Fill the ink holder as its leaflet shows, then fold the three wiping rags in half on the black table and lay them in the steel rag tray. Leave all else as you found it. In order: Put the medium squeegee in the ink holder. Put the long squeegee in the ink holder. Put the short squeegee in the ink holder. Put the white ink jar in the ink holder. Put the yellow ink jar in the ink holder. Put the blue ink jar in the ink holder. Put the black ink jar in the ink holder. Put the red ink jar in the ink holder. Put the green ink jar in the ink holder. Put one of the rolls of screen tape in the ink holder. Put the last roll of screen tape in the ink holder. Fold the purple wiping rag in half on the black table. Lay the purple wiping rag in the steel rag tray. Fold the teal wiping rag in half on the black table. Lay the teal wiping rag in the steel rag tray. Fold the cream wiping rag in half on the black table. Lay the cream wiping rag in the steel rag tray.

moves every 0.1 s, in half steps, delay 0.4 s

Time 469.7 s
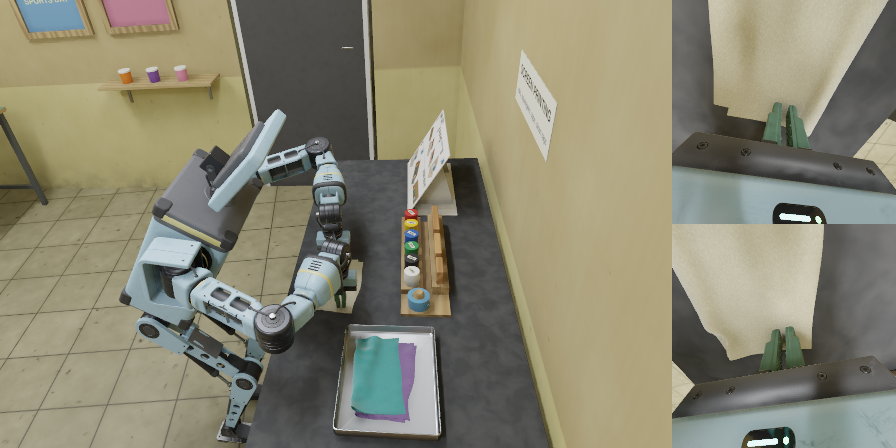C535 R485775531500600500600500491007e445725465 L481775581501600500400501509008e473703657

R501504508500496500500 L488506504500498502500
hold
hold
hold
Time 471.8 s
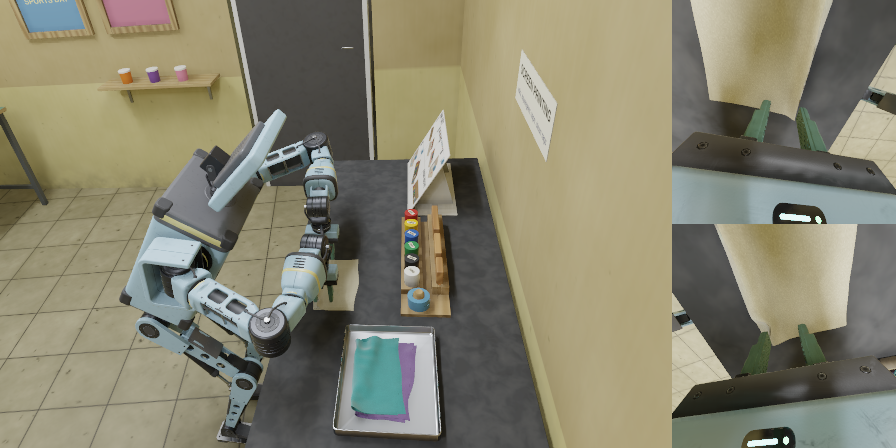C535 R470769533503600500599497487039e442724461 L472769585502600500401502513037e472699661

R488502502 L494504501
hold
L498500500502500500505
hold
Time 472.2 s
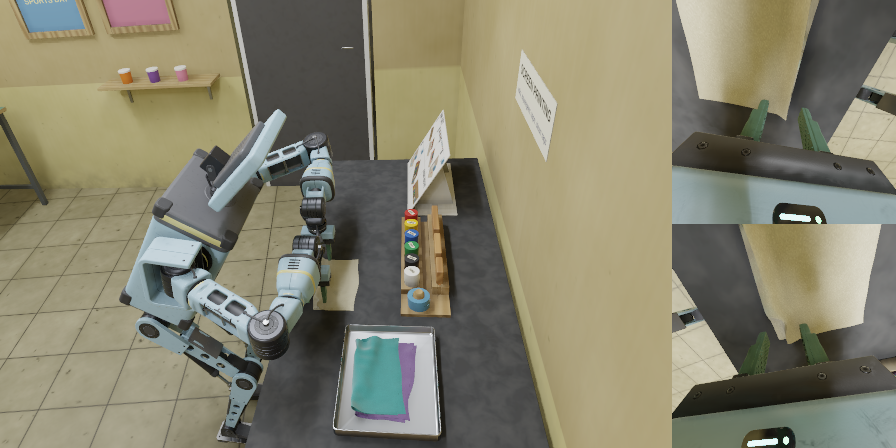C535 R465770534503600500599497487043e442725460 L469770585503600500401503513042e471700661

L500500500500500500497
R500500500500500498500
hold
hold
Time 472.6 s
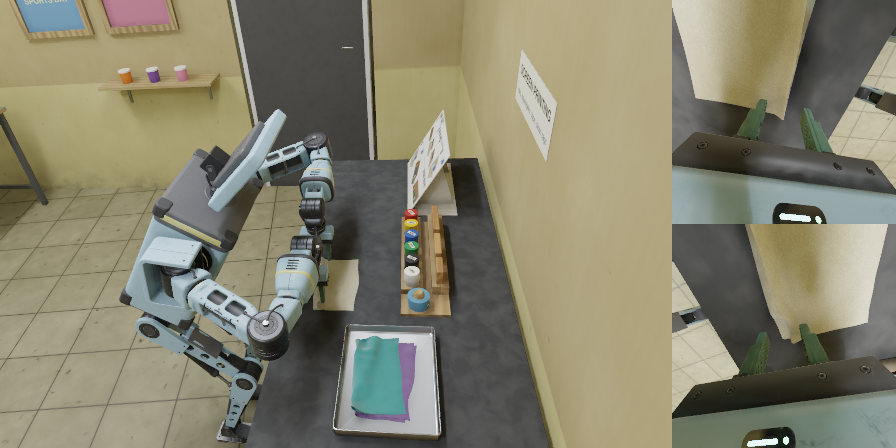C535 R464770534503600500599497487043e441725460 L469771585503600500401503513047e472700661

R500500500
Re500492498
hold
hold
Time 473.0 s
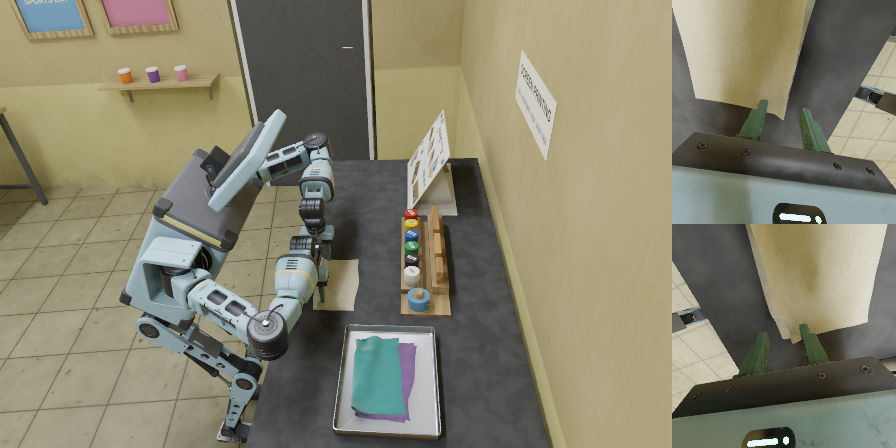C535 R464770534504600500599496487043e441725460 L469771585503600500401503513044e472700661

R500502500
R500506500 L502506500
R500512500 L506512497
R502514500 L506514497
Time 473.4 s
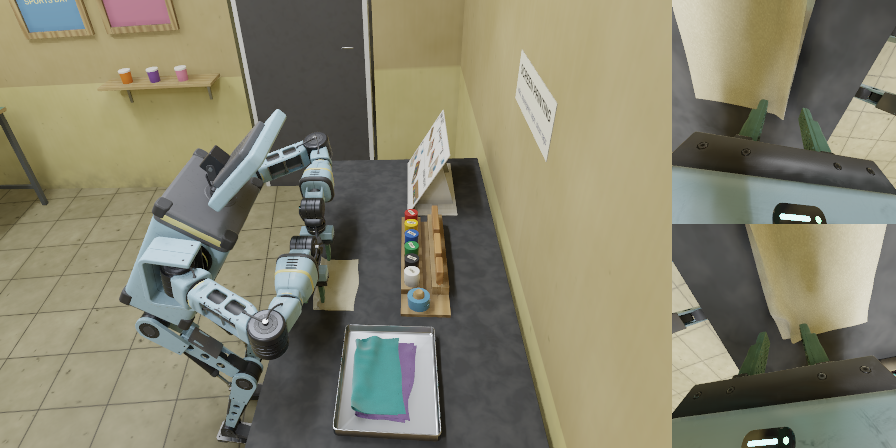C535 R464770534504600500599496487043e441724460 L469771585503600500401503513044e472700661

R502514500 L506512499
R500512500 L502510500
R500508500 L500508500
R500506500 L500506500
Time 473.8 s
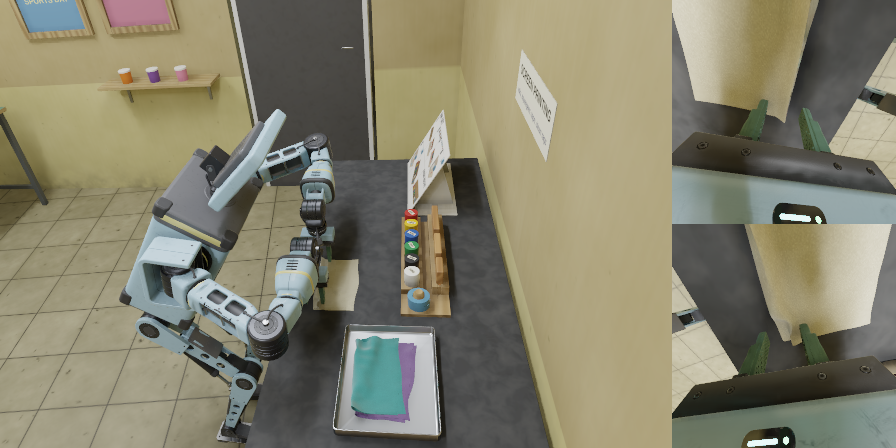C535 R464772534504600500599496487043e441725460 L469772585503600500401503513044e472701661

R500506500 L502506500
R500506500 L500506500
R502508500 L500508500
R502508500
